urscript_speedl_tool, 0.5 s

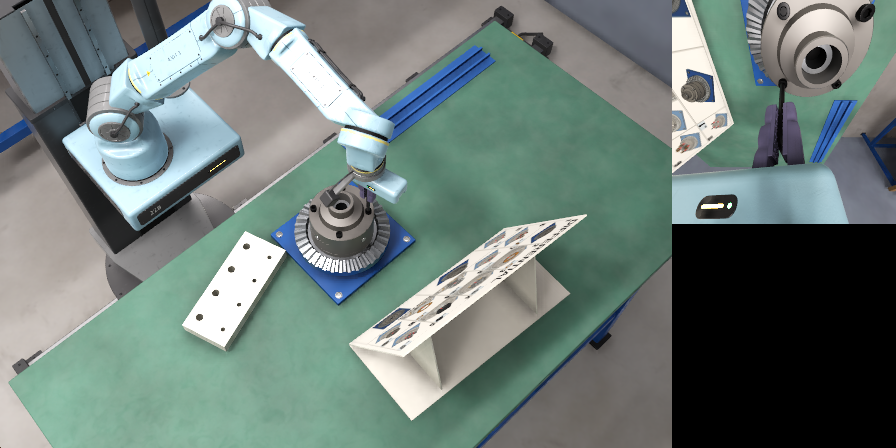R 10 1261 780, 0 100 0, -82 0 58, 5. Base. Camera 1453, -3 87 49, 100 4 0

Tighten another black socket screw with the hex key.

speedl(in_tool([0.001, -0.006, 0.000, -0.01, 0.01, -1.85]), a=5)
rq_move(255)
set_base([0.000, 0.000, 0.000])
